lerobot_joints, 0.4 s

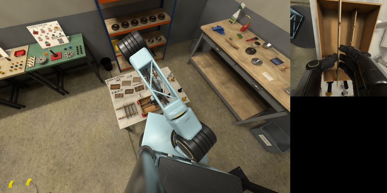R joints -51 64 -20 134 -40 -28 46, 408 200 120, 7 5 -100, 83 55 9, 0, tips 0 -11 175, 30 8 178, 0 9 178, -30 9 177. Torso joints 807. Base. Head 13 65. Camera 0 217 1136, 42 9 -90, 22 -98 0
{"j1.pos": -51.1, "j2.pos": 64.4, "j3.pos": -20.3, "j4.pos": 134.3, "j5.pos": -40.1, "j6.pos": -28.4, "j7.pos": 46.4, "grip.pos": 0, "thumb_x.pos": 0.0, "thumb_y.pos": -11.1, "thumb_z.pos": 175.1, "index_x.pos": 30.3, "index_y.pos": 7.8, "index_z.pos": 178.2, "middle_x.pos": 0.0, "middle_y.pos": 8.6, "middle_z.pos": 177.9, "ring_x.pos": -30.3, "ring_y.pos": 9.3, "ring_z.pos": 177.3, "t1.pos": 806.8, "forward.pos": 0.0, "left.pos": 0.0, "turn_left.pos": 0.0, "pan.pos": 12.7, "tilt.pos": 64.8}

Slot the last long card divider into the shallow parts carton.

{"j1.pos": -51.2, "j2.pos": 66.5, "j3.pos": -20.3, "j4.pos": 133.5, "j5.pos": -38.8, "j6.pos": -29.6, "j7.pos": 45.8, "grip.pos": 0, "thumb_x.pos": 0.0, "thumb_y.pos": 13.9, "thumb_z.pos": 161.2, "index_x.pos": 30.3, "index_y.pos": -6.6, "index_z.pos": 171.3, "middle_x.pos": 0.0, "middle_y.pos": -7.1, "middle_z.pos": 171.0, "ring_x.pos": -30.3, "ring_y.pos": -3.4, "ring_z.pos": 171.7, "t1.pos": 806.9, "forward.pos": 0.2, "left.pos": 0.0, "turn_left.pos": 0.0, "pan.pos": 12.6, "tilt.pos": 64.8}
